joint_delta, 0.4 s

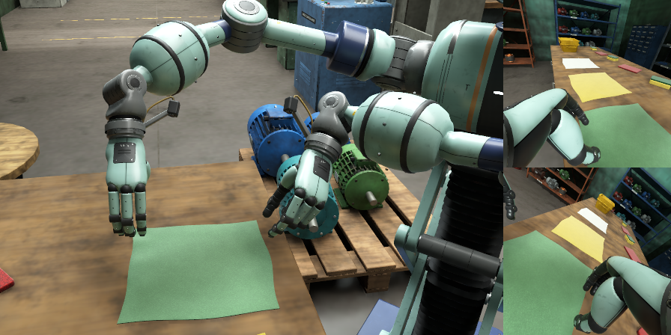R joints -61 125 43 66 145 -51 -55, 632 -444 76, 1 0 -100, 75 66 0, 43, tips 15 18 124, 21 75 125, 4 76 125, -12 76 122. L joints 88 -19 -92 81 38 -99 151, 512 -255 80, 40 -46 -79, -75 -66 0, 26, tips 15 -19 124, 15 -75 125, 6 -44 74, -10 -40 66. Torso joints 320. Camera 1062 81 521, -73 -50 -47, -57 82 0

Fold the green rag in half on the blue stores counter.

R472540486525490606506501t500500500i500500500r500500500 L438476494420437539471500t500500500i500500500m500500499r500500499
